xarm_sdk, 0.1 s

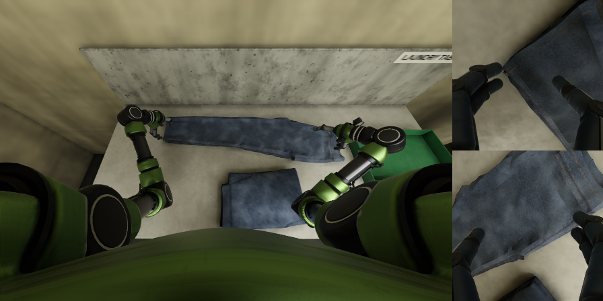R 482 -487 150, 38 0 -93, -60 -76 -25, 115, tips 0 -67 146, 12 65 147, -12 65 147. L 576 343 68, 10 0 -99, 75 -66 8, 65, tips 0 41 145, 12 -40 147, -12 -40 147. Base. Head 0 63. Camera 96 -1 775, 45 0 -89, 0 -100 0
right.set_servo_cartesian([482.0, -487.2, 150.5, -165.1, -16.6, -42.3])
right.set_gripper_position(774)
right.move_thumb(0.0, -66.7, 145.8)
right.move_index(11.5, 65.1, 146.9)
right.move_middle(-11.5, 65.4, 146.9)
left.set_servo_cartesian([575.7, 342.9, 67.8, 175.5, -3.6, 49.0])
left.set_gripper_position(436)
left.move_thumb(0.0, 41.3, 145.4)
left.move_index(11.5, -40.4, 146.6)
left.move_middle(-11.5, -40.3, 146.6)
base.move(0.0, 0.0, 0.0)
head.move(0.1, 63.0)

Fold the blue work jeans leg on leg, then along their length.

right.set_servo_cartesian([482.1, -487.4, 150.2, -165.1, -16.6, -42.3])
right.set_gripper_position(772)
right.move_thumb(0.0, -66.2, 145.8)
right.move_index(11.5, 64.7, 146.9)
right.move_middle(-11.5, 64.8, 146.9)
left.set_servo_cartesian([588.8, 345.6, 68.1, 175.9, -4.6, 37.4])
left.set_gripper_position(474)
left.move_thumb(0.0, 44.2, 145.4)
left.move_index(11.5, -43.4, 146.6)
left.move_middle(-11.5, -43.3, 146.6)
base.move(0.0, 0.1, 0.0)
